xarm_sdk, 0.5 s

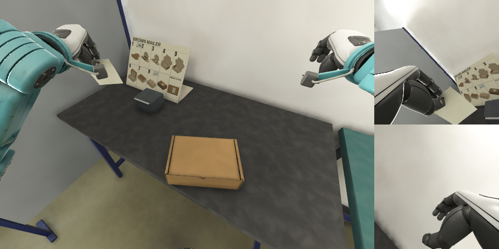R 526 -286 1202, 60 -16 -79, 76 -21 62, 43, tips 15 18 125, 21 76 125, 4 76 125. L 525 280 1203, 59 15 -79, -76 -20 -61, 0, tips 15 -41 123, 21 -51 124, 5 -53 125. Base. Head 4 46. Camera 143 5 1375, 69 5 -72, 7 -100 0
right.set_servo_cartesian([526.3, -286.1, 1202.0, 141.9, -0.3, 74.9])
right.set_gripper_position(382)
right.move_thumb(15.2, 17.7, 124.6)
right.move_index(20.9, 75.6, 125.0)
right.move_middle(4.0, 76.0, 125.4)
left.set_servo_cartesian([525.4, 280.4, 1202.8, -142.1, -0.1, -75.2])
left.set_gripper_position(0)
left.move_thumb(15.4, -40.6, 123.2)
left.move_index(21.2, -51.1, 124.4)
left.move_middle(4.5, -52.5, 125.0)
base.move(0.0, 0.0, 0.0)
head.move(4.1, 46.1)

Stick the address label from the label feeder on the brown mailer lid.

right.set_servo_cartesian([527.2, -285.4, 1201.7, 141.9, -0.3, 74.9])
right.move_thumb(15.0, 18.2, 124.8)
left.set_servo_cartesian([526.4, 281.1, 1202.2, -142.2, -0.1, -75.2])
left.move_thumb(16.3, -48.3, 120.7)
left.move_index(20.4, -43.6, 121.2)
left.move_middle(4.6, -49.1, 123.3)
base.move(-49.2, -71.4, 3.3)
